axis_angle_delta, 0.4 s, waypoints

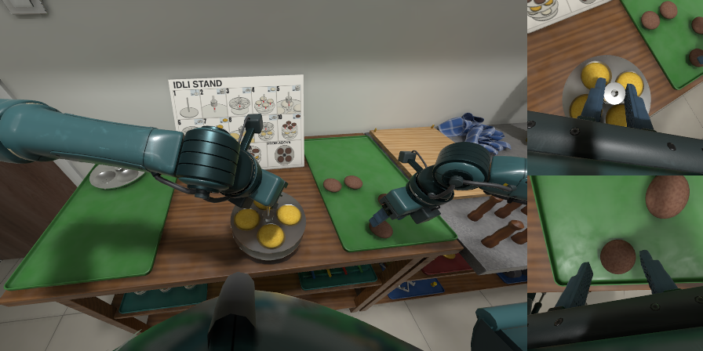R 365 -340 62, 21 4 -98, 17 -98 0, 64. L 393 -49 168, 47 -40 -79, -65 -76 0, 26. Base. Camera 111 -9 479, 72 -8 -69, -11 -99 0

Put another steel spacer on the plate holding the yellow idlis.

right position: 0.0 0.0 0.0
left position: 0.0 0.0 -1.0; rotation: 0.91 -0.04 0.41 0.1; gripper: 1.8
base: 0.0 0.0 0.0
